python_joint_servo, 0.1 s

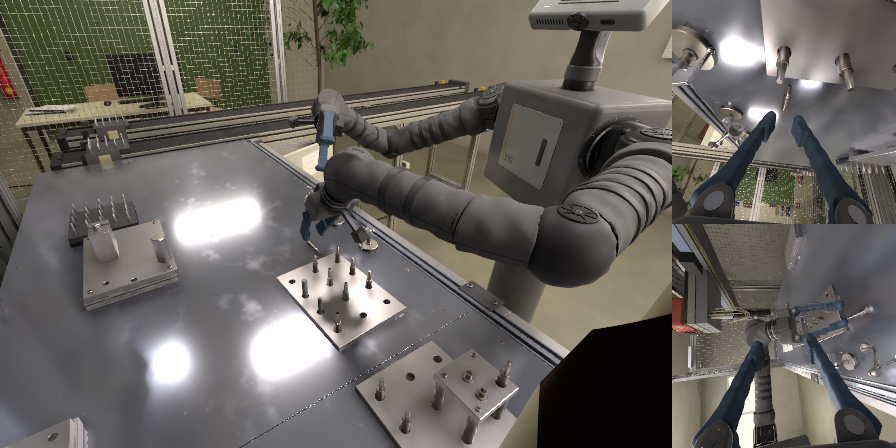R joints 53 35 -32 96 -91 74 18, 589 -50 215, 15 96 -22, 13 -24 -96, 63. L joints 87 36 -87 91 -102 64 149, 630 39 56, 24 -55 -80, 92 40 0, 26. Camera 677 728 484, -13 -85 -51, -99 15 0
right.servo_j([0.928, 0.611, -0.557, 1.681, -1.591, 1.291, 0.317])
right.gripper.move(0.063)
left.servo_j([1.519, 0.629, -1.523, 1.595, -1.777, 1.122, 2.603])
left.gripper.move(0.026)

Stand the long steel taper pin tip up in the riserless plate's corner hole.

left.servo_j([1.480, 0.626, -1.533, 1.596, -1.802, 1.083, 2.625])
